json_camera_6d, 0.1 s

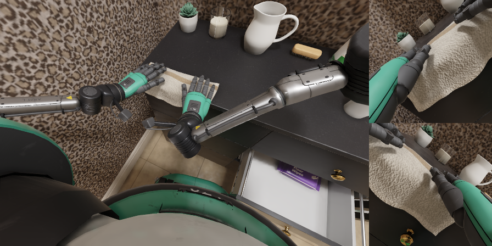R 31 -59 511, 12 4 99, 22 -98 1, 29, tips 56 104 74, 27 144 97, 4 153 101, -17 144 97, -40 123 85. L -126 -121 550, 31 10 95, -53 84 9, 29, tips 55 -104 74, 27 -144 97, 4 -153 102, -18 -145 98, -40 -123 85. Base. Head 14 55. Camera 1250, -4 -45 -89
{"right": {"position": [0.031, -0.059, 0.511], "rotation": [-0.968, -0.218, 0.120, 0.221, -0.975, 0.010], "gripper": 0.029, "thumb": [0.056, 0.104, 0.074], "index": [0.027, 0.144, 0.097], "middle": [0.004, 0.153, 0.101], "ring": [-0.017, 0.144, 0.097], "little": [-0.040, 0.123, 0.085]}, "left": {"position": [-0.126, -0.121, 0.550], "rotation": [0.788, 0.529, -0.315, -0.531, 0.843, 0.085], "gripper": 0.029, "thumb": [0.055, -0.104, 0.074], "index": [0.027, -0.144, 0.097], "middle": [0.004, -0.153, 0.102], "ring": [-0.018, -0.145, 0.098], "little": [-0.040, -0.123, 0.085]}, "base": [0.000, 0.000, 0.000], "head": [0.243, 0.961]}

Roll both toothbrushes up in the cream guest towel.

{"right": {"position": [0.037, -0.067, 0.517], "rotation": [-0.968, -0.220, 0.118, 0.223, -0.975, 0.013], "gripper": 0.029, "thumb": [0.056, 0.104, 0.074], "index": [0.027, 0.143, 0.097], "middle": [0.004, 0.153, 0.102], "ring": [-0.017, 0.144, 0.097], "little": [-0.040, 0.123, 0.085]}, "left": {"position": [-0.121, -0.129, 0.556], "rotation": [0.788, 0.529, -0.316, -0.532, 0.843, 0.085], "gripper": 0.029, "thumb": [0.055, -0.104, 0.074], "index": [0.027, -0.143, 0.096], "middle": [0.004, -0.153, 0.102], "ring": [-0.018, -0.145, 0.098], "little": [-0.040, -0.122, 0.086]}, "base": [0.000, 0.000, 0.000], "head": [0.242, 0.959]}
